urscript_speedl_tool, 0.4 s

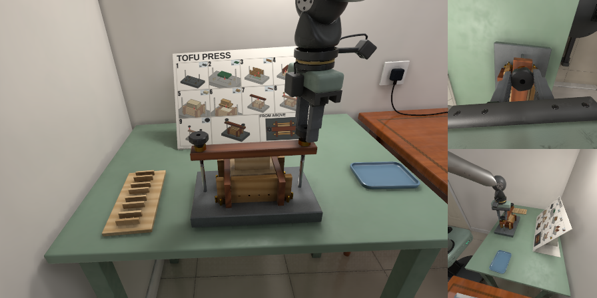R 148 226 445, 0 100 0, 20 0 -98, 35. Base. Camera 1156, -3 50 87, 100 6 0

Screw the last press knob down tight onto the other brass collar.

speedl(in_tool([0.000, 0.000, 0.000, 0.00, 0.00, 1.57]), a=5)
rq_move(185)
set_base([0.000, 0.000, 0.000])
